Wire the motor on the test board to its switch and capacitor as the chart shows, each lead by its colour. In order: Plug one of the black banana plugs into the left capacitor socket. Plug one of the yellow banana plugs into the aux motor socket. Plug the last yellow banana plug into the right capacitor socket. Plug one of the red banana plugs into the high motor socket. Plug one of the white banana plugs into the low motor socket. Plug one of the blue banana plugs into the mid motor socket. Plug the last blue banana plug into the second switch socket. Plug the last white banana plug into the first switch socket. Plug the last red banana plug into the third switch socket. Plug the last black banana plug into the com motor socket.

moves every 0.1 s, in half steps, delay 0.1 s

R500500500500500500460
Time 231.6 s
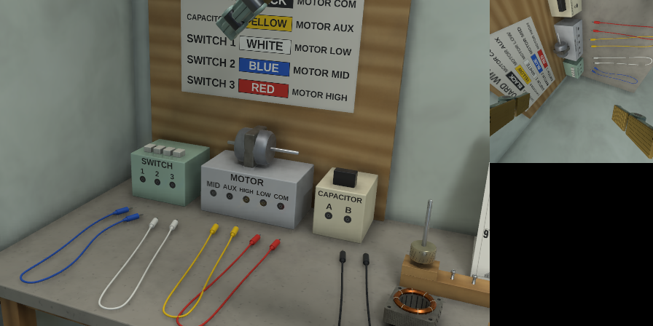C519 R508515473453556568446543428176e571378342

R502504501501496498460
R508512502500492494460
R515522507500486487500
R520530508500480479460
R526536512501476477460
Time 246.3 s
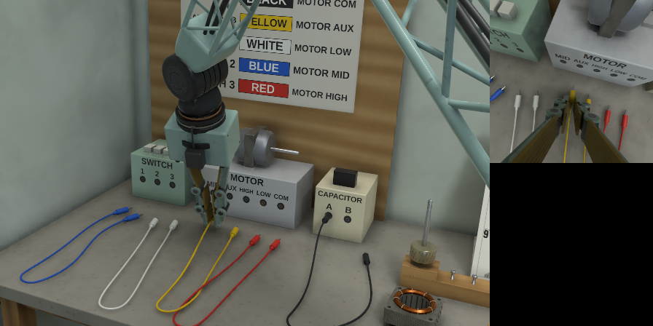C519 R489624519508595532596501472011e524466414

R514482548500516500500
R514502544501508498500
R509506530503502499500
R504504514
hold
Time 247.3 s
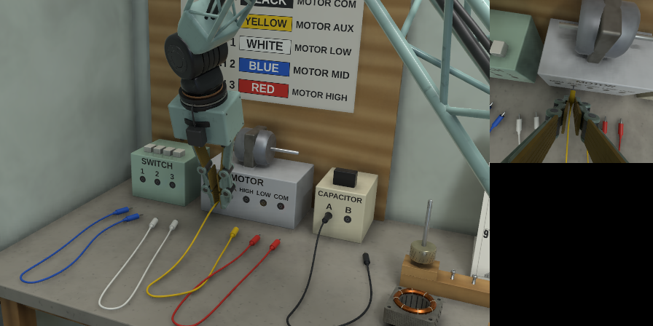C519 R491619529512595529592500462011e525470418

R494506486
hold
R499500497
hold
hold
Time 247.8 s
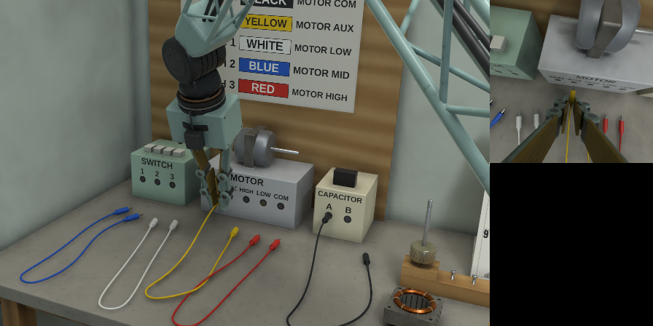C519 R491620527512595530592500462011e524470417

R501500504
R503500509
R507502513
R506502514
R507500517
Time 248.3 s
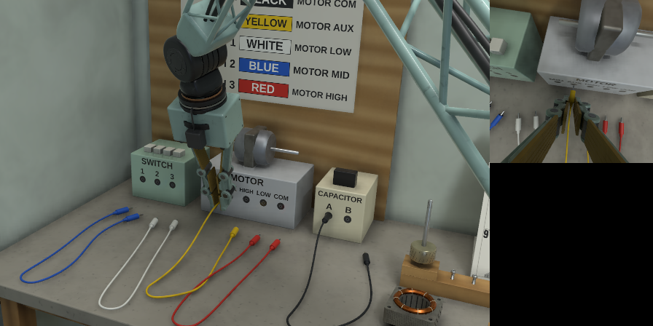C519 R491620528512595529592500462011e524471418

R509500518
R509500519
R507500517
R505500516
hold
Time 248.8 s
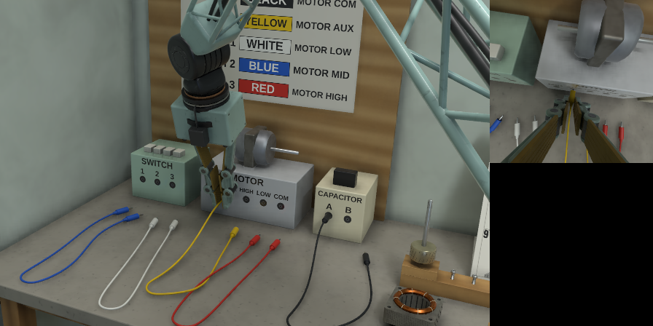C519 R492620531512595528592499462011e525472420

hold
hold
R502500507504500499514
R501498503503500499513
R501498503
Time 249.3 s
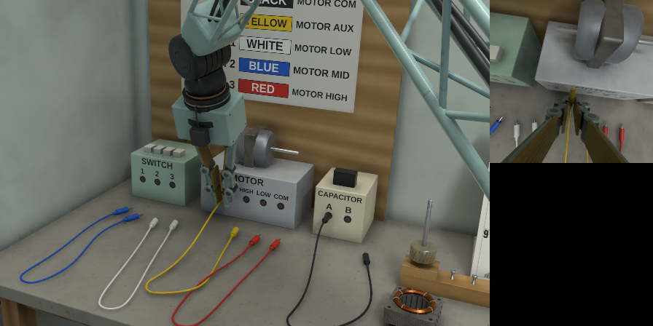C519 R493620531512595529592500461011e525472420

hold
hold
R501498498
R497488495
R497476489
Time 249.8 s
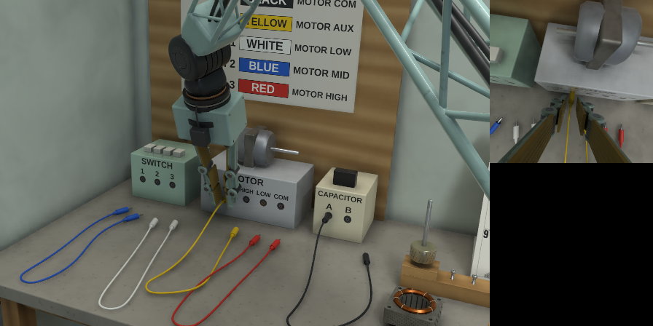C519 R493620532513595530592500461024e525472420

R503466470499496502500
R510466453499490502500
R522478442497486501500
R528500437496484501500
R526508449496486499500
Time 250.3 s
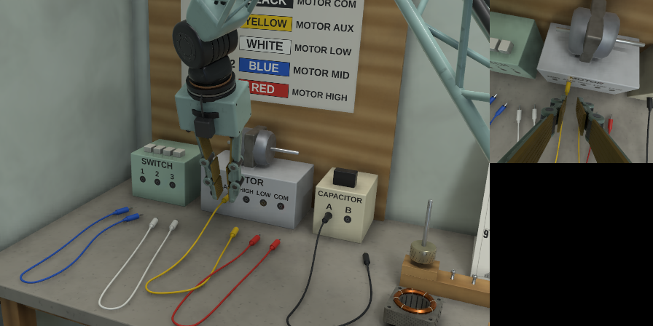C519 R495613522510595531595501468024e529462412

R517504465496490499500
R507502483
hold
hold
hold
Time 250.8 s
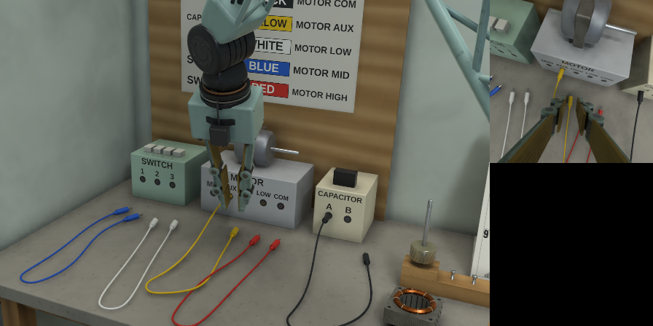C519 R499614514507595530597500475024e532456408

R500520500
R499540502
R499556504
R499556502
R499552502
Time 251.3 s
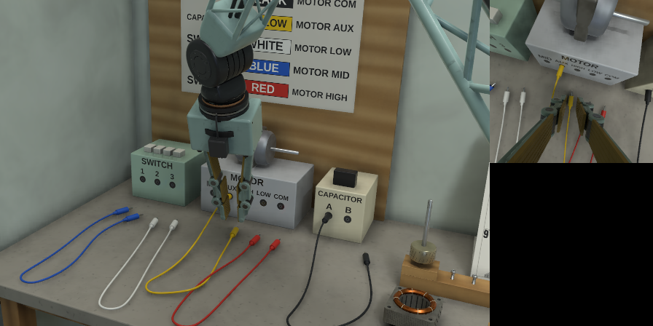C519 R499621515508595529597500475024e530461412

R500540500
R501522498
hold
hold
hold
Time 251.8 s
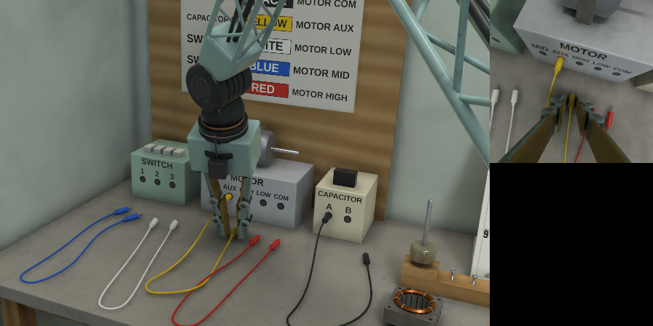C519 R499630515508595530597500475024e528465415

hold
R499502502500500500490
R499502502500500500490
R499502502500500500490
R500502500500500500490
R500500500502500501493
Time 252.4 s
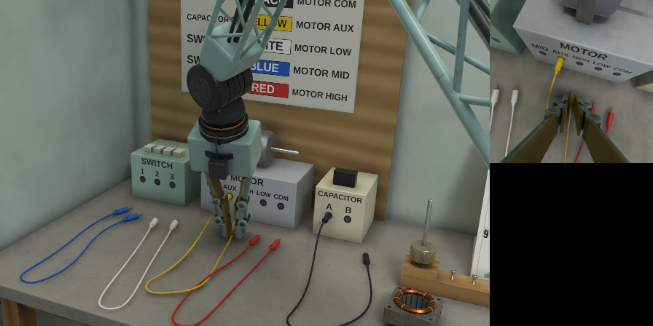C519 R499630515508595529597500475014e529465415

R500500500502500501486
hold
hold
R500496500
R500480500498502499500
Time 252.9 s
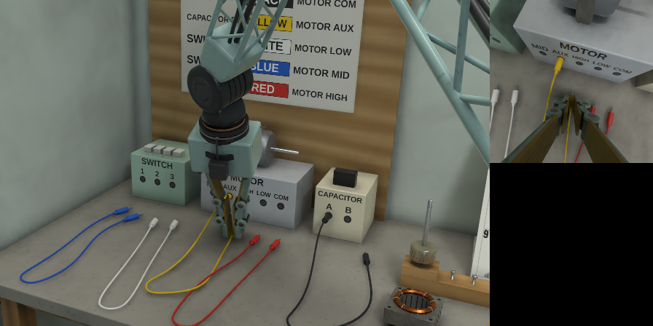C519 R499630515507595530597500475011e529465415

R502458501
R504430499500504500500
R516416497500506500500
R550436486498508499500
R584472478498508499500
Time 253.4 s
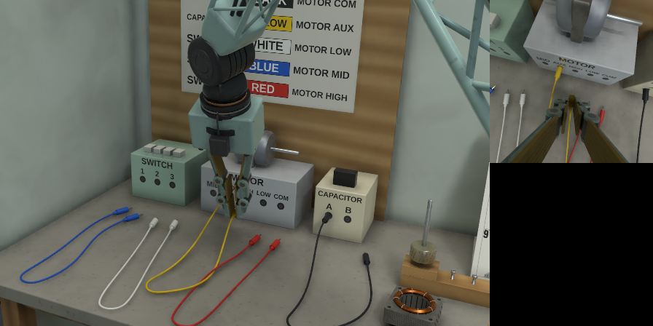C519 R500616514508595530596501472011e532458409

R604496474500506500500
R608498471498506499500
R608500471499508497500
R607500472497508497500
R605500472497508497500
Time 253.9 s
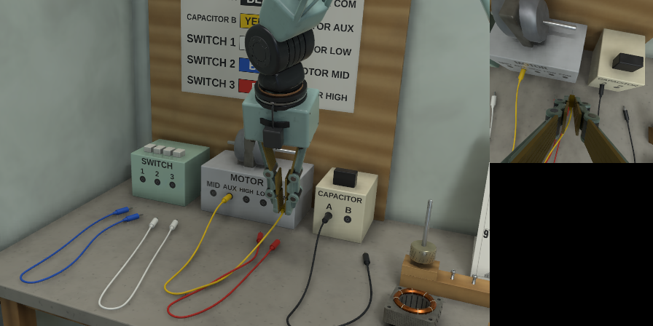C519 R527613508509595530594502467011e547448404

R601502473497506497500
R583510482499506497500
R561522494
R533532502
R512532508
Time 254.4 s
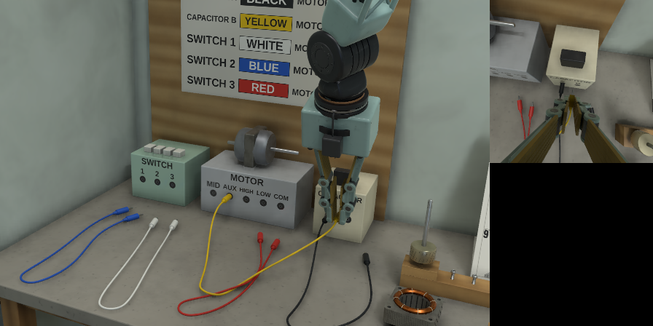C519 R551615502510595529592502462011e560444403

R502520507
R501508504
hold
hold
R503500505
